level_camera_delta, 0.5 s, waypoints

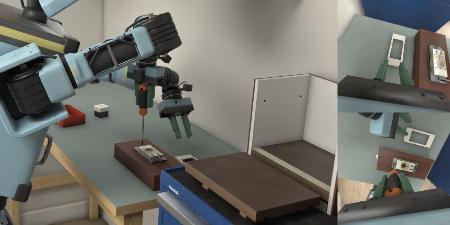R -50 519 1700, -1 100 0, 82 0 -57, 33. L 83 642 1763, 32 77 -56, -87 0 -49, 30. Base. Camera 728, 2 31 95, 100 -5 0

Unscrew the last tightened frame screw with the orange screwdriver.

R501500497499637500467 L500500500
